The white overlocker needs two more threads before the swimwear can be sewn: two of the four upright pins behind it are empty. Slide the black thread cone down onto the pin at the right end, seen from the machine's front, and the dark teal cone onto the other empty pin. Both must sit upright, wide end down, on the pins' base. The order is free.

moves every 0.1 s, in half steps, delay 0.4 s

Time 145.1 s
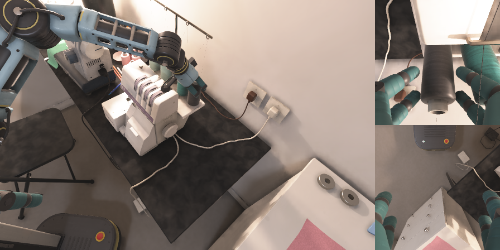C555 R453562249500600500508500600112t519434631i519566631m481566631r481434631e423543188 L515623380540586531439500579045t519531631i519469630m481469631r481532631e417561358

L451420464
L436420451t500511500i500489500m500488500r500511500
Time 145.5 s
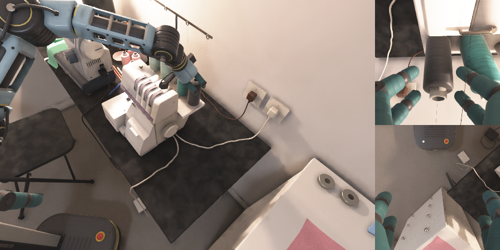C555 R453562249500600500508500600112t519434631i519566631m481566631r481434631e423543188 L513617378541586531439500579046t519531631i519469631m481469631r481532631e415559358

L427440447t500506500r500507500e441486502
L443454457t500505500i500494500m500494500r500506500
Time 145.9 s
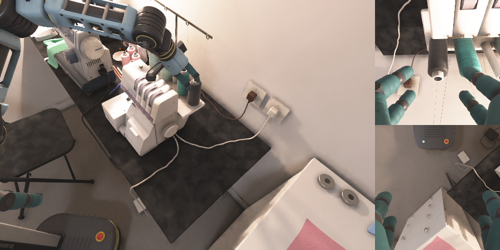C555 R453562249500600500508500600112t519434631i519566631m481566631r481434631e423543188 L504605372541586531439501580064t519541631i519460631m481460632r481540631e405553358

L486490489
hold
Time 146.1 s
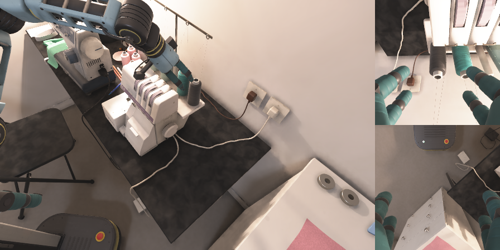C555 R452562249500600500508500600112t519434631i519566631m481566631r481434631e423543188 L498599367541586531439501580073t519545631i519456631m481455632r481544631e399552359

hold
hold
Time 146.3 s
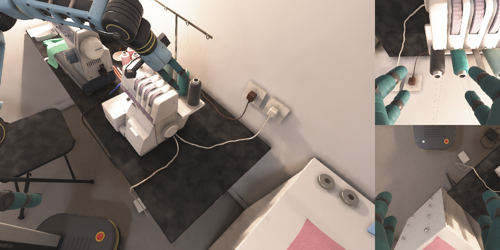C555 R452562249500600500508500600112t519434631i519566631m481566631r481434631e423543188 L495597365541586531439501580077t519547631i519454631m481453632r481547631e396551358

hold
hold
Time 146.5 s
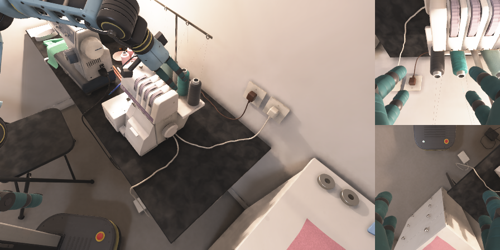C555 R453562249500600500508500600112t519434631i519566631m481566631r481434631e423543188 L493595363541586531439500579079t519548631i519453631m481452632r481548631e395551358

hold
L498498496
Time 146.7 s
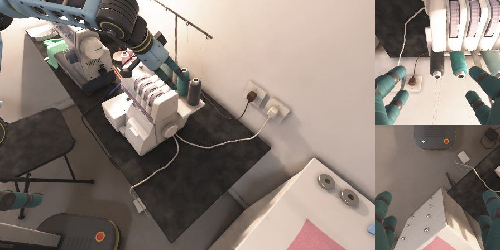C555 R453562249500600500508500600112t519434631i519566631m481566631r481434631e423543188 L493595363541586531439500579079t519548631i519452631m481452632r481548631e395551358

hold
hold
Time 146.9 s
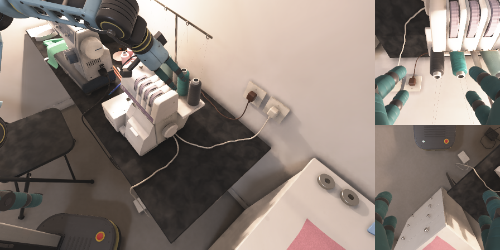C555 R453562249500600500508500600112t519434631i519566631m481566631r481434631e423543188 L493595363540586531439500579079t519548631i519452631m481452632r481548631e395551358

hold
hold
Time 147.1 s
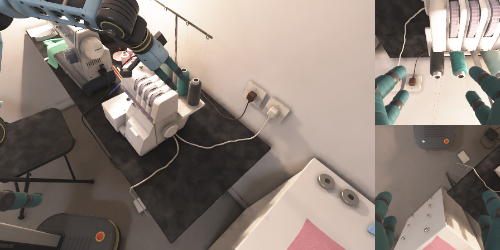C555 R453562249500600500508500600112t519434631i519566631m481566631r481434631e423543188 L493595363540586531439500579079t519548631i519452631m481452632r481548631e395551358

hold
hold
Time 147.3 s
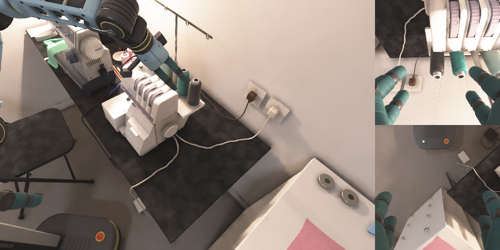C555 R453562249500600500508500600112t519434631i519566631m481566631r481434631e423543188 L493595363540586531439500579079t519548631i519452631m481452632r481548631e395551358

done
